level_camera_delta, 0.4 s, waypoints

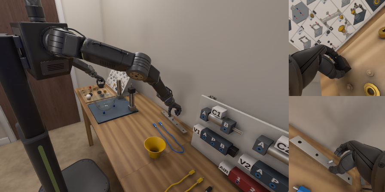R 205 531 810, 0 100 0, 91 0 41, 41, tips 13 13 105, 20 66 105, 5 66 106, -8 34 55, -18 33 50. L -443 560 1400, 0 100 0, -87 0 -50, 38, tips 13 -12 104, 20 -62 105, 5 -62 105, -8 -34 55, -18 -33 49. Base. Camera 590, 1 44 90, 100 -2 0

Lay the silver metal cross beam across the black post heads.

R500546502500500500501t500499500i500500500m500500500r500500500l501500499 L502489500500500500484t502479496i499511498m500510497r500500496l501500498 B500500500
